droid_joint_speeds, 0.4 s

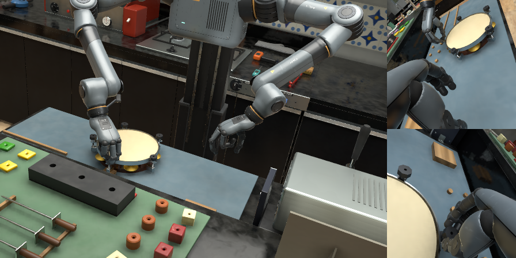R joints 58 52 -88 89 75 -23 -1, 593 -122 74, -1 -1 -100, 59 81 -1, 16, tips 14 30 123, 25 62 124, 6 63 124, -13 40 61. L joints 65 86 -100 123 89 -17 -22, 455 223 141, 0 0 -100, -45 89 0, 55, tips 16 -11 123, 27 -83 125, 6 -83 125, -13 -40 66. Torso joints 939. Base. Camera 1590 373 815, -85 -20 -48, -30 94 14

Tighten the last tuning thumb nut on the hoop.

[-0.51, -0.07, 0.46, 0.13, -1.46, -0.43, 1.62, 1.00, 0.004, 0.005, -0.001, 0.000, 0.003, 0.002, 0.000, 0.000, 0.000, 0.000, 0.001, -0.007, 0.00, 0.00, 0.00, 0.00, 0.02, 0.00, -0.02, 0.42, 0.000, 0.000, 0.000, 0.000, 0.000, 0.000, 0.000, 0.000, 0.000, 0.000, 0.000, 0.000, 0.000, 0.000, 0.000, 0.000]
